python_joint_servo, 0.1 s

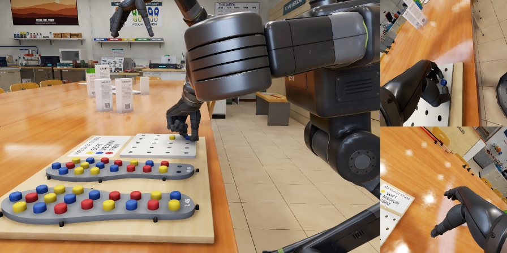R joints 112 27 -64 86 -113 102 -129, 582 -118 323, 0 0 -100, 100 0 0, 96, tips 15 -12 123, 21 106 124, 4 106 125, -13 107 122, -28 104 102. L joints 90 40 -94 126 57 -55 37, 399 21 16, 0 0 -100, -54 84 0, 11, tips 18 -28 107, 18 -65 107, 6 -44 74, -10 -40 66, -22 -39 59. Torso joints 180. Camera 346 770 230, 6 -97 -22, -100 -6 1
right.servo_j([1.958, 0.467, -1.115, 1.496, -1.975, 1.779, -2.244])
right.gripper.move(0.096)
right.move_thumb(0.015, -0.012, 0.123)
right.move_index(0.021, 0.106, 0.124)
right.move_middle(0.004, 0.106, 0.125)
right.move_ring(-0.013, 0.107, 0.122)
right.move_little(-0.028, 0.104, 0.102)
left.servo_j([1.574, 0.691, -1.641, 2.203, 0.989, -0.963, 0.649])
left.gripper.move(0.011)
left.move_thumb(0.018, -0.028, 0.107)
left.move_index(0.018, -0.065, 0.107)
left.move_middle(0.006, -0.044, 0.074)
left.move_ring(-0.010, -0.040, 0.066)
left.move_little(-0.022, -0.039, 0.059)
torso.move(0.180)

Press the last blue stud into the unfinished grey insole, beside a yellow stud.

left.gripper.move(0.004)
left.move_thumb(0.018, -0.033, 0.107)
left.move_index(0.018, -0.060, 0.108)
left.move_middle(0.006, -0.044, 0.073)
left.move_little(-0.021, -0.039, 0.059)
